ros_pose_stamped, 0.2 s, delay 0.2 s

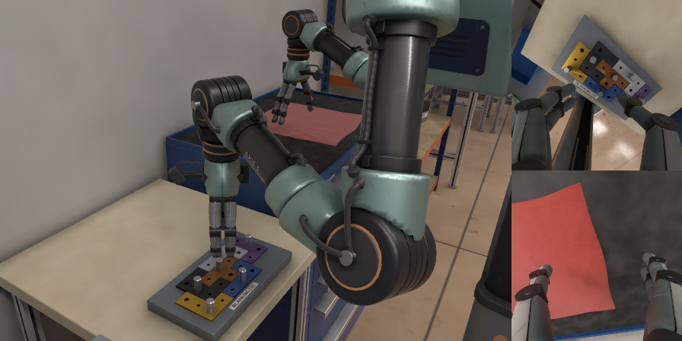R 544 -237 1033, 0 0 -100, 0 100 0, 126, tips 0 -75 146, 12 74 147, -12 74 147. L 298 280 992, 1 0 -100, 72 -70 1, 61, tips 0 39 145, 12 -38 146, -12 -38 147. Base. Camera -161 718 1416, 60 -68 -43, -74 -67 2
right_pose: {position: {x: 0.5444, y: -0.2372, z: 1.0332}, orientation: {x: 0.000, y: -1.000, z: 0.001, w: 0.001}}
right_gripper: {position: 0.1261}
right_thumb: {thumb_x: 0.0000, thumb_y: -0.0749, thumb_z: 0.1456}
right_index: {index_x: 0.0115, index_y: 0.0737, index_z: 0.1467}
right_middle: {middle_x: -0.0115, middle_y: 0.0737, middle_z: 0.1467}
left_pose: {position: {x: 0.2979, y: 0.2802, z: 0.9920}, orientation: {x: 0.921, y: 0.389, z: 0.002, w: 0.002}}
left_gripper: {position: 0.0606}
left_thumb: {thumb_x: 0.0000, thumb_y: 0.0394, thumb_z: 0.1454}
left_index: {index_x: 0.0115, index_y: -0.0385, index_z: 0.1465}
left_middle: {middle_x: -0.0115, middle_y: -0.0383, middle_z: 0.1471}
base: {forward: 0.0000, left: 0.0000, turn_left: 0.000}

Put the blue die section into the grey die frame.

finished: true
